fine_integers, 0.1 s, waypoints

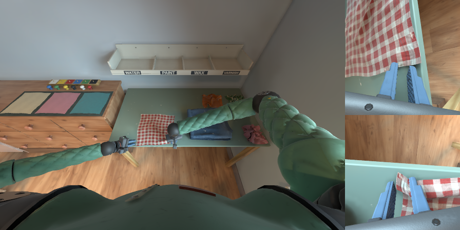R 521 -7 783, 7 0 -100, -30 95 -2, 24. L 514 303 787, 51 -51 -69, -65 29 -70, 17. Base. Head 0 52. Camera 137 5 1621, 61 0 -79, 0 -100 0
52075,-671,78331,-4665,30405,-189,2363,51403,30304,78707,-13557,23492,-11161,1705,0,0,0,5,9057

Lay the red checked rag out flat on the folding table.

51675,-888,79406,-4489,30416,-110,2363,50443,31292,79064,-13765,23442,-11142,1705,-20,-27,-1,5,9052
